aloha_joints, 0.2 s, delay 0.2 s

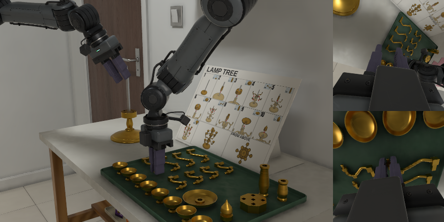R joints 30 33 -98 87 -36 -44 -42, 216 -155 29, 0 0 -100, 24 97 0, 11. L joints 6 43 -64 128 -16 -64 101, 278 50 264, 38 -32 -87, 9 -92 38, 29. Torso joints 700. Base. Camera -497 -855 450, 71 66 -25, 67 -74 -2
[0.109, 0.745, -1.116, 2.238, -0.283, -1.124, 1.757, 0.31, 0.519, 0.581, -1.711, 1.514, -0.628, -0.766, -0.728, 0.11, 0.700, 0.000, 0.000, 0.000]

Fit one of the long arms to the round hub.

[0.109, 0.745, -1.116, 2.238, -0.283, -1.124, 1.757, 0.31, 0.535, 0.636, -1.668, 1.649, -0.736, -0.822, -0.649, 0.00, 0.700, 0.000, 0.000, 0.000]
